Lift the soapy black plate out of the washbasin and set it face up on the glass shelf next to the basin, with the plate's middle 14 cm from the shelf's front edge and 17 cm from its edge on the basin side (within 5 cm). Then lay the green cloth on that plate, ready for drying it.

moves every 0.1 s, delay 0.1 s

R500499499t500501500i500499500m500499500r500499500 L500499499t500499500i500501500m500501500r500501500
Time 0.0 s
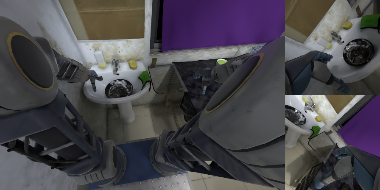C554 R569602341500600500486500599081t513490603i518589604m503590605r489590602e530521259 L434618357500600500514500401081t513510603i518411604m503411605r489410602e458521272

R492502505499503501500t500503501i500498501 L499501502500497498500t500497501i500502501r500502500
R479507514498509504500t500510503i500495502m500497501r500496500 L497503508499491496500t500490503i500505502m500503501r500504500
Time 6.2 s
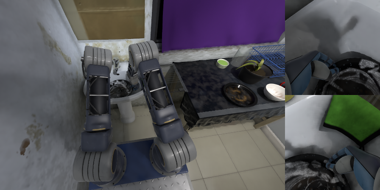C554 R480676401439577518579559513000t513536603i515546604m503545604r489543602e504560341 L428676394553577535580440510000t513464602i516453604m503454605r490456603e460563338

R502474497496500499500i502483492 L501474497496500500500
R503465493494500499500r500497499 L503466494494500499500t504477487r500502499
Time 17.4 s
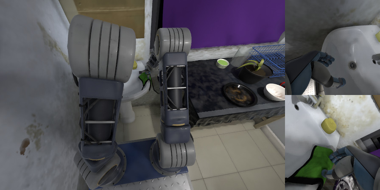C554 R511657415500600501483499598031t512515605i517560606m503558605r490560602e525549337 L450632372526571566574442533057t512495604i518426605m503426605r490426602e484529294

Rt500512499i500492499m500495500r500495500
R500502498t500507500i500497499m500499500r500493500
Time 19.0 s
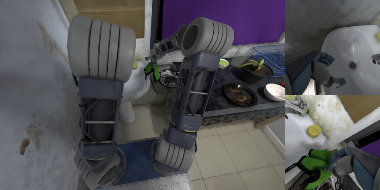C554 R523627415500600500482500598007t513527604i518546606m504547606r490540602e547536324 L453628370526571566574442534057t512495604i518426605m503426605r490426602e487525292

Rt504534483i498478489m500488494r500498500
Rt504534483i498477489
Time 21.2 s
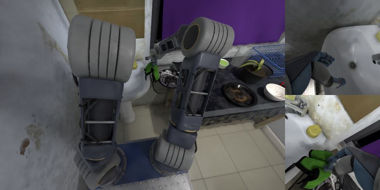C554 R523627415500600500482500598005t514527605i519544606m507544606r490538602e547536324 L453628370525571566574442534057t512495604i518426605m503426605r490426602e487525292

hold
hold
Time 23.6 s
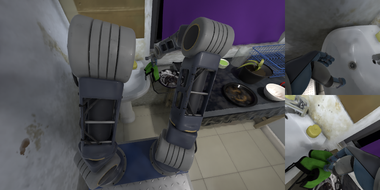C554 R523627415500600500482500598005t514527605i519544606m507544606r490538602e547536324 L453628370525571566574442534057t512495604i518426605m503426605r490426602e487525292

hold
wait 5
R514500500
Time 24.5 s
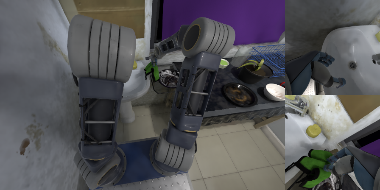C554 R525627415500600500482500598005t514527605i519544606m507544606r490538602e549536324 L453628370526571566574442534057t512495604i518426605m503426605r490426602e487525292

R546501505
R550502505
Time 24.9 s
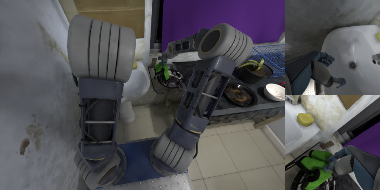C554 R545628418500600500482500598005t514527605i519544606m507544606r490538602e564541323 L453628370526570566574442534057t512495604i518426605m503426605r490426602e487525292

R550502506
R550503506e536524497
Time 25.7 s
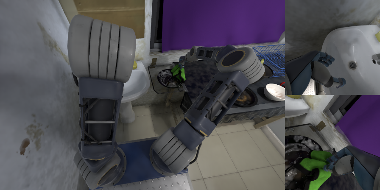C554 R576640422500600500482500598005t514527605i519544606m507544606r490538602e586558324 L453628370525571566574442534057t512495604i518426605m503426605r490426602e487525292

R475525495
R474523495
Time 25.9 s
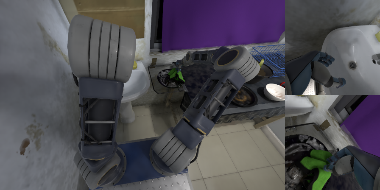C554 R572647421500600500482500598005t514527605i519544606m507544606r490538602e583559326 L453628370525571566574442534057t512495604i518426605m503426605r490426602e487525292

R474522495
R478521496
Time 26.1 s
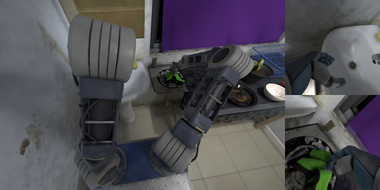C554 R566653420500600500482500598005t514527605i519544606m507544606r490538602e579558329 L453628370525571566574442534057t512495604i518426605m503426605r490426602e487525292

R482520497
R487518497
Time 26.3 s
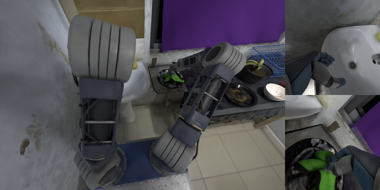C554 R561658420500600500482500598005t514527605i519544606m507544606r490538602e575558333 L453628370525571566574442534057t512495604i518426605m503426605r490426602e487525292

R491515497
R495508499
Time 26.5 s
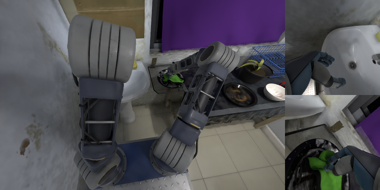C554 R558662419500600500482500598005t514527605i519544606m507544606r490538602e571559335 L453628370525571566574442534057t512495604i518426605m503426605r490426602e487525292

hold
R500499499
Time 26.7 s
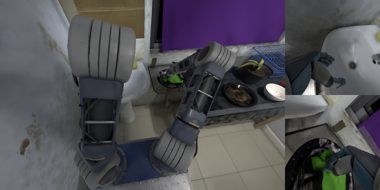C554 R557664419500600500482500598005t514527605i519544606m507544606r490538602e570560337 L453628370525571566574442534057t512495604i518426605m503426605r490426602e487525292

hold
Rm497488494
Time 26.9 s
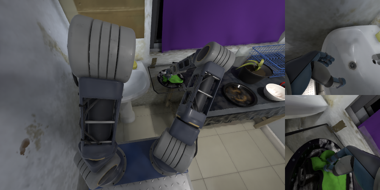C554 R557664419500600500482500598005t514527605i519544606m507544606r490538602e570560337 L453628370525571566574442534057t512495604i518426605m503426605r490426602e487525292

R500498499t502529488i497484493m497492496r499505500
Rt500510496i499501498m497505498r499513501
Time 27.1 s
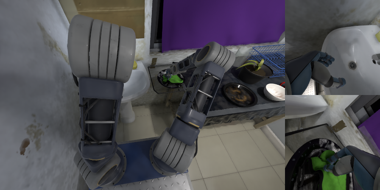C554 R557664419500600500482500598005t514527605i519544606m507544606r490538602e570560337 L453628370525571566574442534057t512495604i518426605m503426605r490426602e487525292

R500497499t499494499i499513500m498514499r499518501
R500496500t498501500i498507500m498503499r500508500
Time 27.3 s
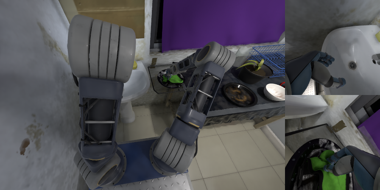C554 R557664419500600500482500598006t514527605i520546606m505546606r489542602e570560336 L453628370525571566574442534057t512495604i518426605m503426605r490426602e487525292

R500489500t499490500i498514498m499513500r501510499
R500481499t499496500i499504499m499503500r501505499
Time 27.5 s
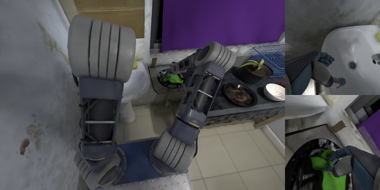C554 R557663419500600500482500598016t513525604i518553606m504554605r489553603e570559336 L453628370525571566574442534057t512495604i518426605m503426605r490426602e487525292

R504472496t500485500i500514499m500514500r501513500
R508464493t500497500i500502500m500503500r500505500
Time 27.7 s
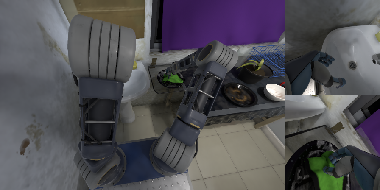C554 R557660419500600500482500598025t512521604i517559605m503558605r489556602e571557335 L453628370525571566574442534057t512495604i518426605m503426605r490426602e487525292

R514461488t500487500i500513500m500513500r500511500
R518461484t500497500i500502500m500503500r500504500
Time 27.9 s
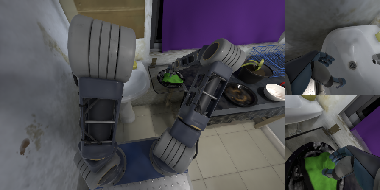C554 R559652418500600500482500598036t512515605i518564605m503563605r490562603e573553330 L453628370525571566574442534057t512495604i518426605m503426605r490426602e487525292

R521463483t500486500i500513500m500514500r500515500
R520465483t500497500i500502500m500502500r500505500
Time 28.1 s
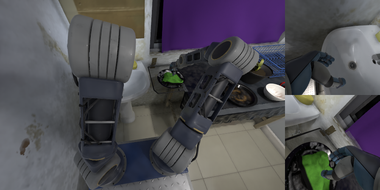C554 R563644415500600500482500598045t512511605i518569605m503568605r489567602e576549323 L453628370525571566574442534057t512495604i518426605m503426605r490426602e487525292

R517472486t500489500i500511500m500511500r500512499
R513479490
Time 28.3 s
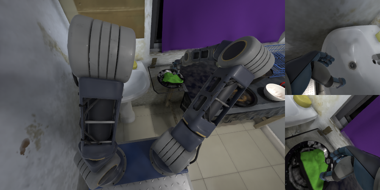C554 R565640412500600500483500598055t512506605i518573606m503574606r489574603e577550318 L450632372526571566574442533057t512495604i518426605m503426605r490426602e484529294

R507488495
Rr500503500
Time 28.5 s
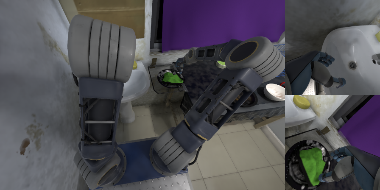C554 R568636410500600500483500598064t512501605i518578606m503578606r489578602e579549314 L450632372526571566574442533057t512495604i518426605m503426605r490426602e484529294

R499499499
hold
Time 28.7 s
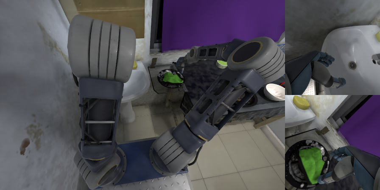C554 R569635410500600500483500598069t512499605i518580606m503580606r489581602e579549313 L450632372526571566574442533057t512495604i518426605m503426605r490426602e484529294

hold
R500499499
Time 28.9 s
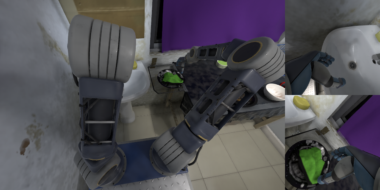C554 R569635410500600500483500598069t512498605i518580606m503580606r489581602e579549313 L450632372526571566574442533057t512495604i518426605m503426605r490426602e484529294

hold
hold
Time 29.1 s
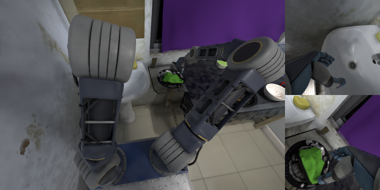C554 R569635410500600500483500598069t512498605i518580606m503580606r489581602e579549313 L450632372526571566574442533057t512495604i518426605m503426605r490426602e484529294

hold
hold
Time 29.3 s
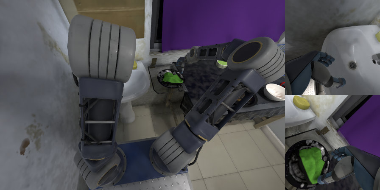C554 R569635410500600500483500598069t512498605i518580606m503580606r489581602e579549313 L450632372526571566574442533057t512495604i518426605m503426605r490426602e484529294

hold
hold
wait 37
done
